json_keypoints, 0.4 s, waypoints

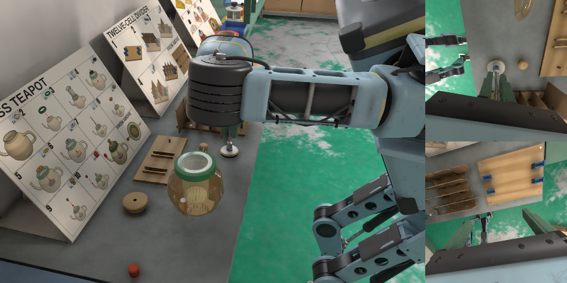R 434 -342 1071, 0 0 -100, 0 -100 0, 110. L 420 41 873, 0 0 -100, 97 -25 0, 16. Base. Camera 283 830 1409, 19 -79 -58, -97 -23 0
{"right": {"points": [434.3, -341.8, 1191.3, 434.1, -276.8, 1071.2, 434.1, -406.8, 1071.3]}, "left": {"points": [419.9, 40.8, 992.6, 437.3, 36.1, 872.6, 402.5, 45.2, 872.6]}, "base": [0.0, 0.0, 0.000]}

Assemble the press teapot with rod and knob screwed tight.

{"right": {"points": [433.9, -341.9, 1192.6, 433.9, -276.9, 1072.6, 433.9, -406.9, 1072.6]}, "left": {"points": [419.1, 41.0, 993.8, 434.3, 50.9, 873.8, 404.3, 30.9, 873.8]}, "base": [-0.2, 0.2, 0.000]}
